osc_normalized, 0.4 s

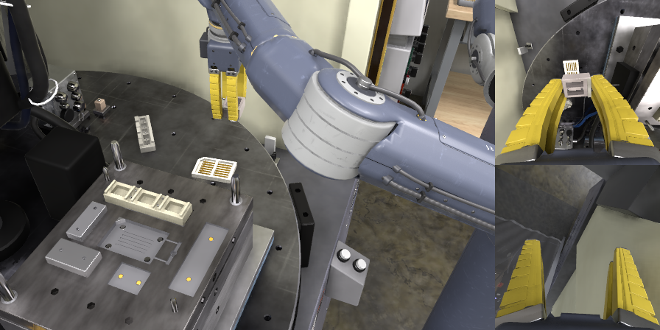R 429 -639 343, 0 0 -100, 0 100 0, 110. L 597 -100 212, 0 0 -100, 16 99 0, 43. Camera 533 632 750, 3 -73 -69, -100 -4 0

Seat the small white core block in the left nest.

[0.000, 0.000, 0.000, 0.000, 0.000, 0.000, -1.00, 0.139, 0.391, 0.108, -0.009, 0.001, 0.438, 0.32]
